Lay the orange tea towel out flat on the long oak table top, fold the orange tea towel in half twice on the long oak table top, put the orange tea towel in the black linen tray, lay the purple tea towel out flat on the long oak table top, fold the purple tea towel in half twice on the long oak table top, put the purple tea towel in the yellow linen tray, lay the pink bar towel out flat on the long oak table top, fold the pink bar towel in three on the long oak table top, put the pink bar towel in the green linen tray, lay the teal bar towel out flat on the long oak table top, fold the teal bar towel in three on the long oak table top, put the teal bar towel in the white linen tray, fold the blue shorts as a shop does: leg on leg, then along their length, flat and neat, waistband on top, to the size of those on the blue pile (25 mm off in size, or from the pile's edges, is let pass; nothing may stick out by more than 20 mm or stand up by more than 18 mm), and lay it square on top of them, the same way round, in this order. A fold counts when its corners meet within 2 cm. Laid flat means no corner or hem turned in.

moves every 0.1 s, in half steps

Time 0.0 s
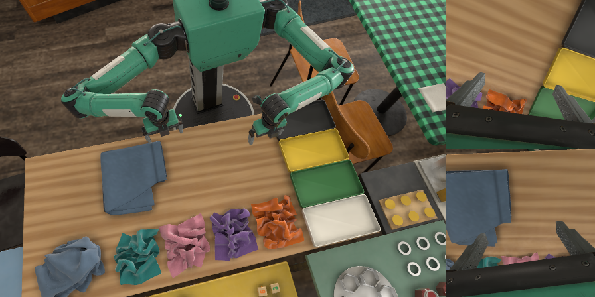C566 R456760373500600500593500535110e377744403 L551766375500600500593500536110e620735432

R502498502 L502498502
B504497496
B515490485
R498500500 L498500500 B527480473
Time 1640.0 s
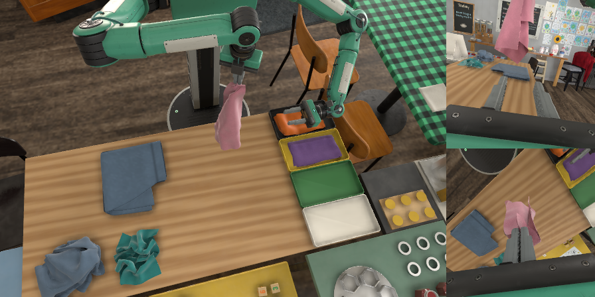C566 R520695389500600499596500471002e427652387 L576773402403491476476500597042e647736497

hold
hold
hold
hold
hold
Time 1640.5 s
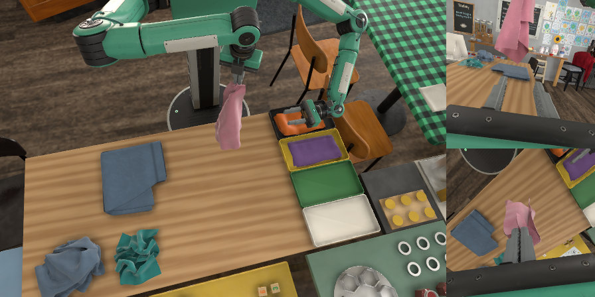C566 R520695389500600499596500471002e427652387 L576773402403491476476500597042e647736497

hold
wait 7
R496498502500508500500
R496500502500516500500
R498500504500518500500
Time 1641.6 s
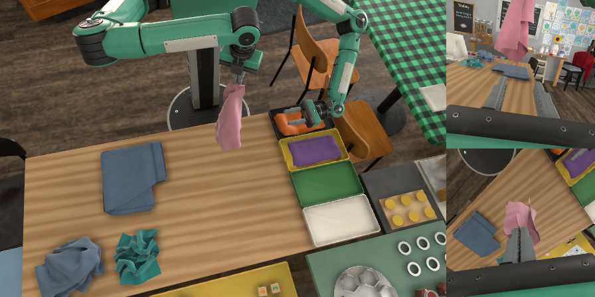C566 R519695389500600499594500466002e427652387 L576773402403491476476500597042e647736497

R498498504500518500500
R498498502500520500500
R496498502500520498500
R496498502500518498500
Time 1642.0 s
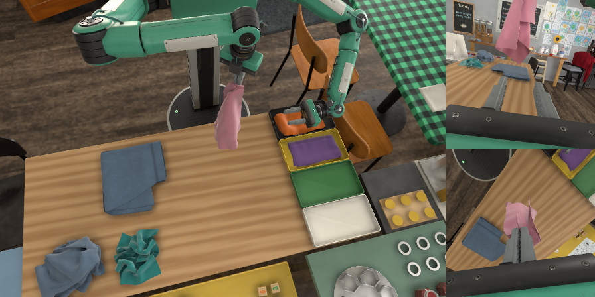C566 R520695389500600500588500453002e427651388 L576773402403491476476500597042e647736497

R496498502500518500500
R496498502500518500500
R498498502500518500500
R496498502498518500500
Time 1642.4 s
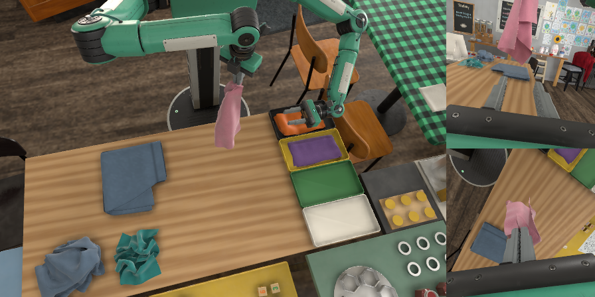C566 R519695389500600500581500442002e427650388 L576773402403491476476500597042e647736497

R496498504498518500500
R496498504500518500500
R498498502500518500500
R498498502500518500500
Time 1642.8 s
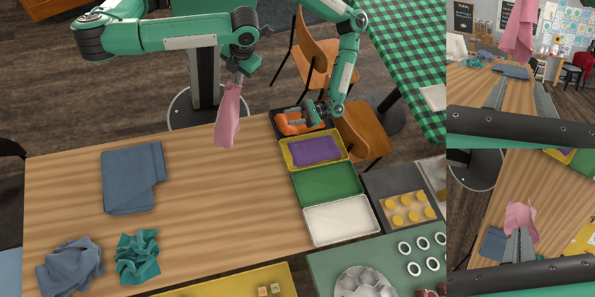C566 R519695389500600500573500431002e427649389 L576773402403491476476500597042e647736497

R498498502500518500500
R498498502500518500500
R496498504500520500500e500490504
R496498504500520498500
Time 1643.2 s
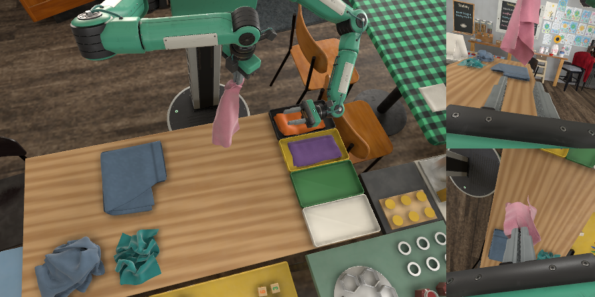C566 R519695389499600500562500422002e427648389 L576773402403491476476500597042e647736497

R496496502500518498500
R496498502500518500500
R498498502500518500500
R498498502500518500500
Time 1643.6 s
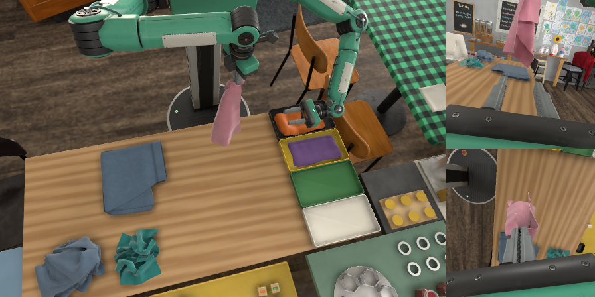C566 R519695389500600500551500414002e426646390 L576773402403491476476500597042e647736497

R498498502500518500500
R498498504498518500500
R496498504498518500500
R496498502500518500500
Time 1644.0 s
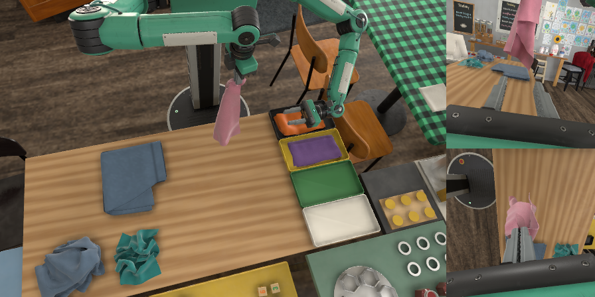C566 R519695389500600499539500408002e426645390 L576773402403491476476500597042e647736497

R498498502500518500500
R498500502
R496500502500504500500
R496498502
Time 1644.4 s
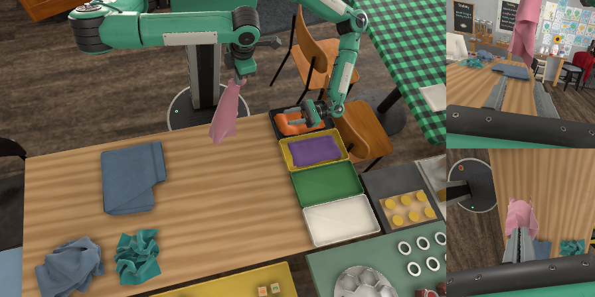C566 R520695389499600500531500405002e426645391 L576773402403491476476500597042e647736497

hold
hold
hold
hold
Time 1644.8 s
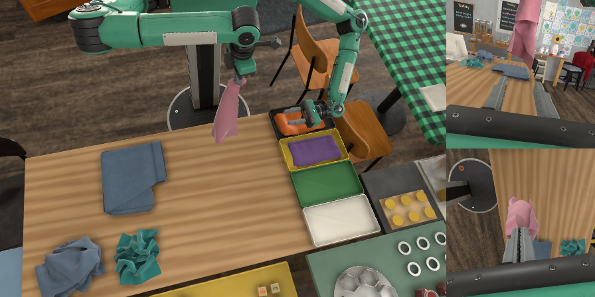C566 R520695389499600500531500405002e426645391 L576773402403491476476500597042e647736497

hold
hold
hold
hold
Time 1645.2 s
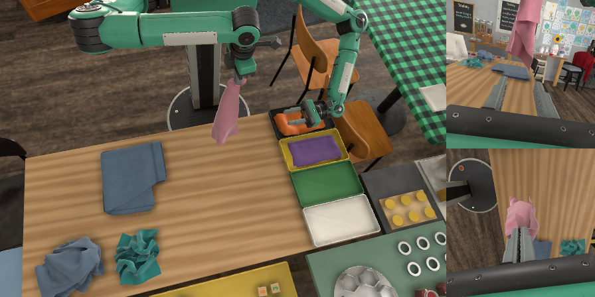C566 R520695389499600500531500405002e426645391 L576773402403491476476500597042e647736497

hold
hold
hold
hold
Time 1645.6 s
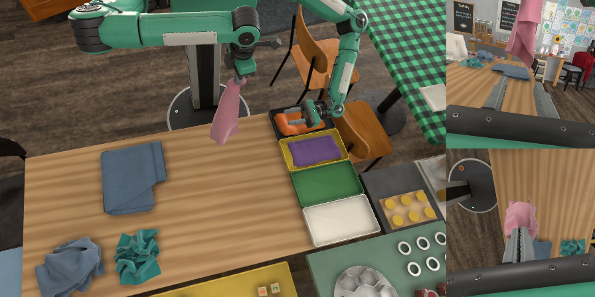C566 R520695389499600500531500405002e426645391 L576773402403491476476500597042e647736497

hold
hold
hold
hold
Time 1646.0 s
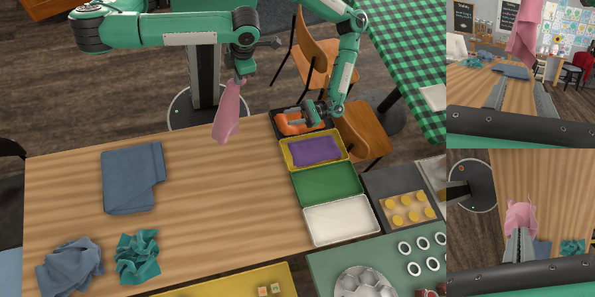C566 R520695389499600500531500405002e426645391 L576773402403491476476500597042e647736497

hold
hold
hold
hold
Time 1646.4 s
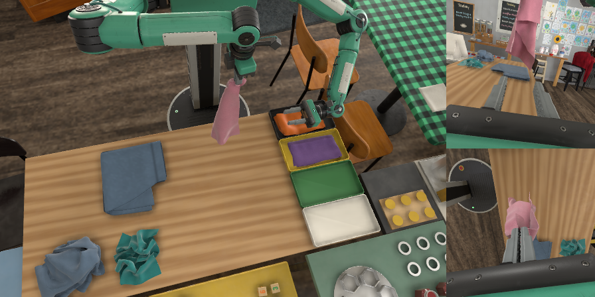C566 R520695389499600500531500405002e426645391 L576773402403491476476500597042e647736497

hold
hold
hold
hold
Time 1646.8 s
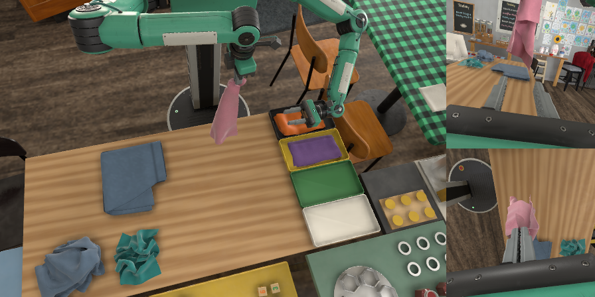C566 R520695389499600500531500405002e426645391 L576773402403491476476500597042e647736497

hold
hold
hold
hold
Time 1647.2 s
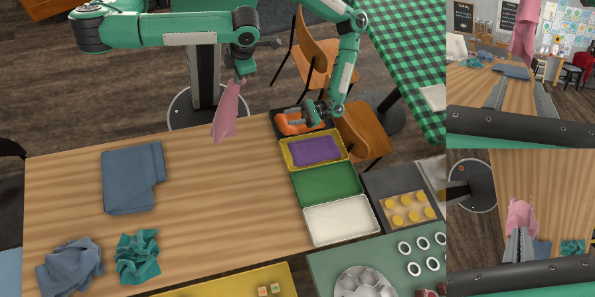C566 R520695389499600500531500405002e426645391 L576773402403491476476500597042e647736497

hold
hold
hold
hold
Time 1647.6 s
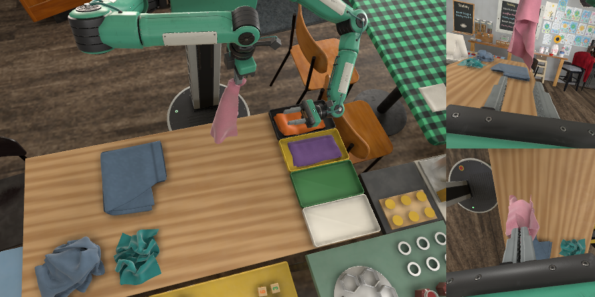C566 R520695389499600500531500405002e426645391 L576773402403491476476500597042e647736497

hold
hold
hold
hold
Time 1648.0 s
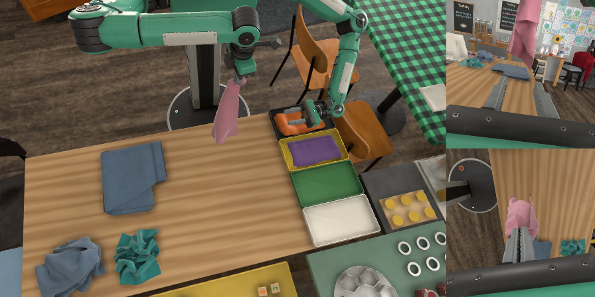C566 R520695389499600500531500405002e426645391 L576773402403491476476500597042e647736497

hold
hold
hold
hold
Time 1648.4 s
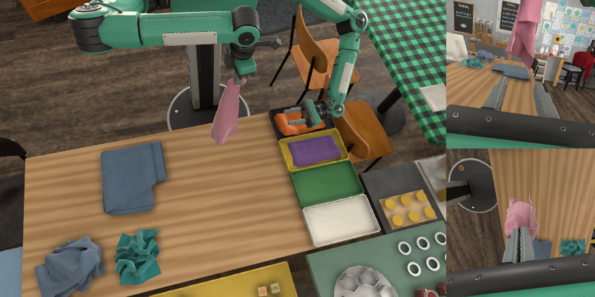C566 R520695389499600500531500405002e426645391 L576773402403491476476500597042e647736497

hold
hold
hold
hold
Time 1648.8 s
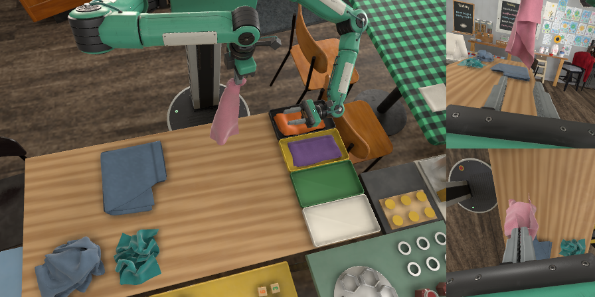C566 R520695389499600500531500405002e426645391 L576773402403491476476500597042e647736497

hold
hold
hold
hold
L472500483498502504500
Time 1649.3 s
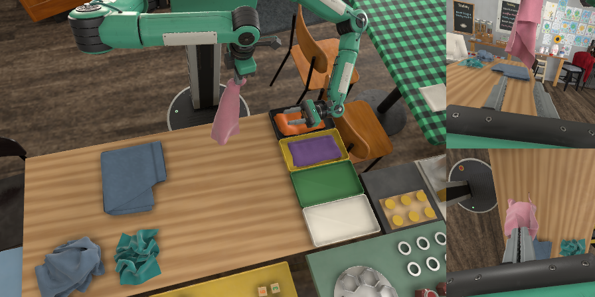C566 R520695389499600500531500405002e426645391 L576773402403491476476500597042e647736497

L445500464497504510500e473536451
L430500455497506512500e464542440
L434498455499504510500e462540442
L436498456499504512500e457540444
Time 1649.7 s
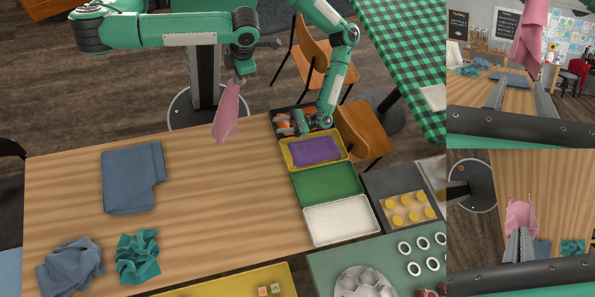C566 R519695389499600500531500405002e426645391 L562774392404483480480499598042e640744486

L438500456497504512500
L436500456497504510500
L436500457497504510500
L437494470
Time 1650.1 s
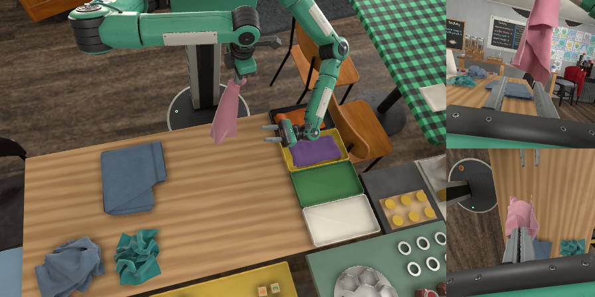C566 R520695389499600500531500405002e427645391 L549774383405474484484500599042e630752475

L439486482
L445482491
L444482494e484504478
L444482494e484502478
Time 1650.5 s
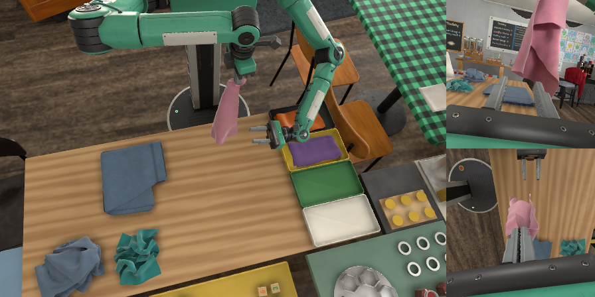C566 R519695389499600500531500405002e427645391 L537771380405474484484500599042e625754470

L446484493e482506480
L464490496e487506487
Le495502493
hold
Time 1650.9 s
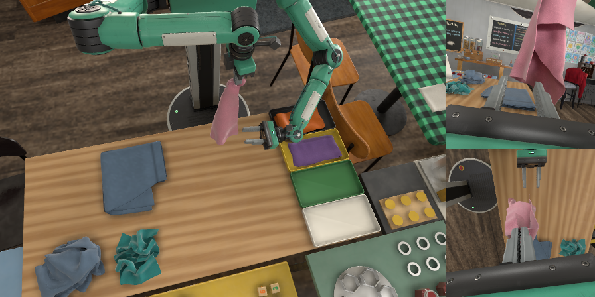C566 R519695389499600500531500405002e427645391 L531769379405474484483500599042e623755468

hold
hold
hold
hold
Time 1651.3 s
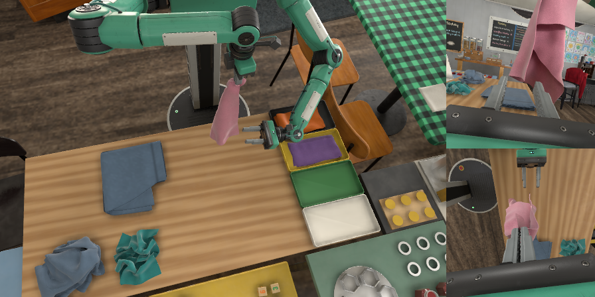C566 R519695389499600500531500405002e427645391 L531769379405474484483500599042e623755468

hold
hold
hold
hold
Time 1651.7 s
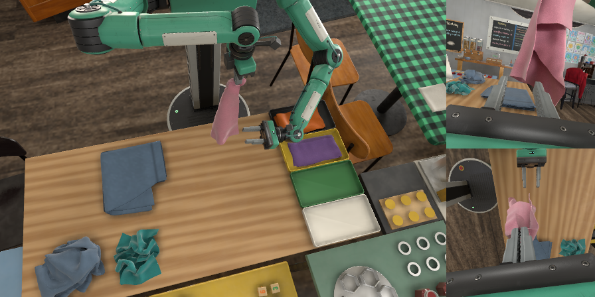C566 R519695389499600500531500405002e427645391 L531769379405474484483500599042e623755468

hold
hold
hold
hold
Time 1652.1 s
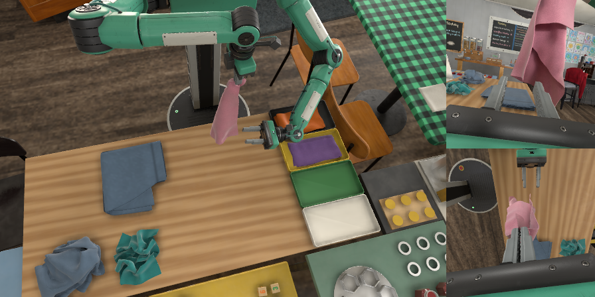C566 R519695389499600500531500405002e427645391 L531769379405474484483500599042e623755468

hold
hold
hold
hold
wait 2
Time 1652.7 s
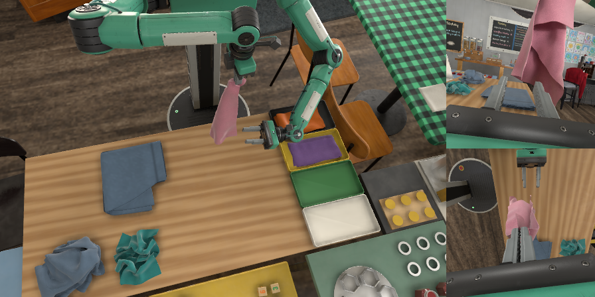C566 R519695389499600500531500405002e427645391 L531769379405474484483500599042e623755468

L488496503
L476492502500498500500
L470490501
L470490501500498500500
